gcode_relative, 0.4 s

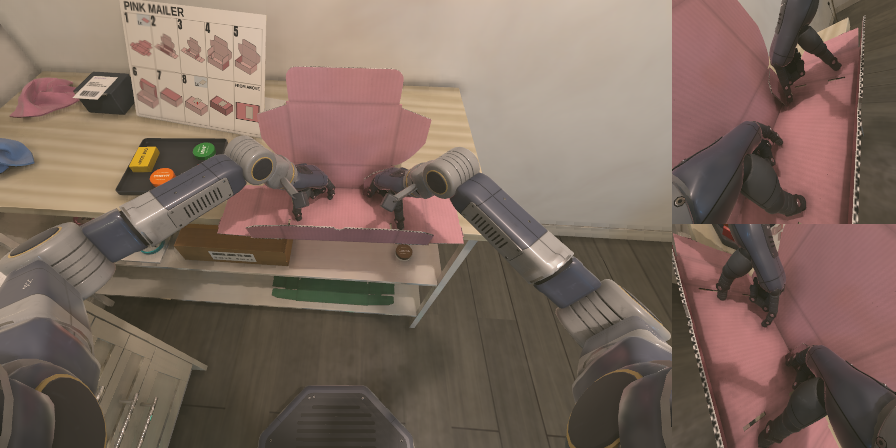R 546 -113 21, 0 0 -100, 83 55 0, 70, tips 15 -12 123, 16 102 125, 6 43 74, -10 40 66, -22 39 60. L 556 53 16, 0 0 -100, -65 76 0, 55, tips 16 1 124, 15 -95 124, 6 -44 74, -10 -40 66, -22 -39 60. Base. Head 0 55. Camera 104 0 595, 57 0 -82, 0 -100 0

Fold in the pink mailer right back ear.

T1 G91 G1 X1.6 Y1.0 Z-0.7 A0.0 B0.0 C0.0 S71.9
T1 M100 (index) -0.7 2.0 -1.0
T2 G91 G1 X-0.2 Y-0.3 Z-0.1 A0.0 B0.0 C0.0 S40.1
T2 M100 (index) -0.3 2.0 1.0
